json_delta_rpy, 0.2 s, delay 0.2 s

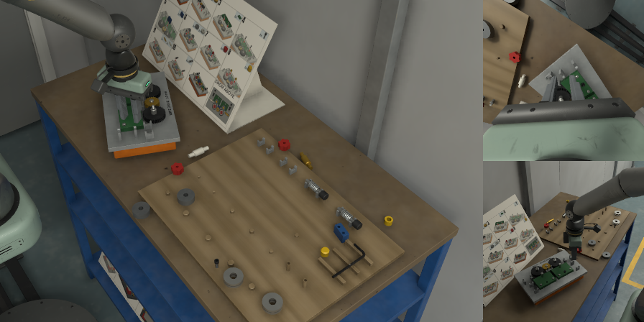R 409 -35 116, 0 0 -100, -54 84 0, 24. Base. Camera -37 -1047 1040, 43 56 -71, 80 -60 0

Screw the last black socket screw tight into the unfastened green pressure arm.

{"arm": {"position": {"x": -5.8, "y": -47.6, "z": 0.2}, "rotation": {"roll": 0.2, "pitch": -0.1, "yaw": 11.3}}}
